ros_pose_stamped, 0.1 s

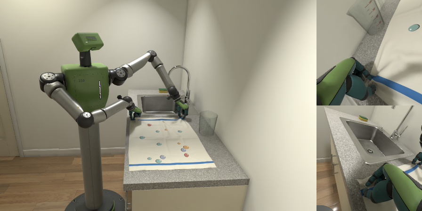R 113 307 16, -26 -3 -97, -31 95 6, 1, tips 16 35 125, 16 57 126, 7 43 75, -10 40 66, -21 39 59. L 266 660 16, 0 1 -100, -88 -48 -1, 6, tips 15 -31 124, 16 -60 126, 6 -44 74, -10 -40 66, -22 -39 60. Camera 1493 -336 701, -79 50 -36, 52 86 4
right_pose: {position: {x: 0.1127, y: 0.3069, z: 0.0162}, orientation: {x: 0.161, y: -0.978, z: -0.008, w: 0.132}}
right_gripper: {position: 0.0005}
right_thumb: {thumb_x: 0.0161, thumb_y: 0.0349, thumb_z: 0.1247}
right_index: {index_x: 0.0160, index_y: 0.0574, index_z: 0.1259}
right_middle: {middle_x: 0.0066, middle_y: 0.0435, middle_z: 0.0746}
right_ring: {ring_x: -0.0097, ring_y: 0.0400, ring_z: 0.0658}
right_little: {little_x: -0.0212, little_y: 0.0388, little_z: 0.0595}
left_pose: {position: {x: 0.2659, y: 0.6601, z: 0.0155}, orientation: {x: -0.859, y: 0.512, z: 0.002, w: 0.006}}
left_gripper: {position: 0.0061}
left_thumb: {thumb_x: 0.0145, thumb_y: -0.0305, thumb_z: 0.1242}
left_index: {index_x: 0.0157, index_y: -0.0596, index_z: 0.1260}
left_middle: {middle_x: 0.0062, middle_y: -0.0438, middle_z: 0.0744}
left_ring: {ring_x: -0.0097, ring_y: -0.0404, ring_z: 0.0657}
left_little: {little_x: -0.0216, little_y: -0.0389, little_z: 0.0597}

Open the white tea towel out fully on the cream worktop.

right_pose: {position: {x: 0.1144, y: 0.3079, z: 0.0152}, orientation: {x: 0.161, y: -0.978, z: -0.009, w: 0.132}}
right_gripper: {position: 0.0000}
right_thumb: {thumb_x: 0.0151, thumb_y: 0.0399, thumb_z: 0.1247}
right_index: {index_x: 0.0170, index_y: 0.0514, index_z: 0.1259}
right_middle: {middle_x: 0.0066, middle_y: 0.0435, middle_z: 0.0747}
right_ring: {ring_x: -0.0098, ring_y: 0.0401, ring_z: 0.0655}
right_little: {little_x: -0.0209, little_y: 0.0390, little_z: 0.0592}
left_pose: {position: {x: 0.2652, y: 0.6573, z: 0.0135}, orientation: {x: -0.859, y: 0.512, z: 0.003, w: 0.005}}
left_gripper: {position: 0.0000}
left_thumb: {thumb_x: 0.0153, thumb_y: -0.0337, thumb_z: 0.1242}
left_index: {index_x: 0.0167, index_y: -0.0526, index_z: 0.1250}
left_middle: {middle_x: 0.0060, middle_y: -0.0431, middle_z: 0.0738}
left_ring: {ring_x: -0.0097, ring_y: -0.0404, ring_z: 0.0658}
left_little: {little_x: -0.0212, little_y: -0.0389, little_z: 0.0591}
